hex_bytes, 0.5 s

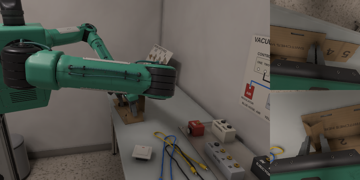R -4 493 948, 17 98 6, -34 0 94, 27. L -76 524 1112, 20 98 7, -31 0 95, 3. Base. Camera 541, 0 36 93, 100 -1 0

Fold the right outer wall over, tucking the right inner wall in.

8247E98C0800800800C13800800800800800800F4C800800800
